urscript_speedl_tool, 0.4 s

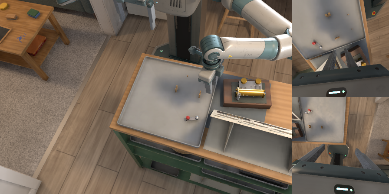R -142 770 764, 0 100 0, -90 0 43, 128. L 146 990 560, 7 100 -4, 54 -1 84, 34. Camera 1955, -12 87 47, 99 14 0

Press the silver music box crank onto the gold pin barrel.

speedl(in_tool([0.000, 0.000, 0.000, 0.00, 0.00, 0.00]), a=5) # right
rq_move(0) # right
speedl(in_tool([0.048, -0.098, 0.031, -0.06, -0.04, -0.63]), a=5) # left
rq_move(186) # left
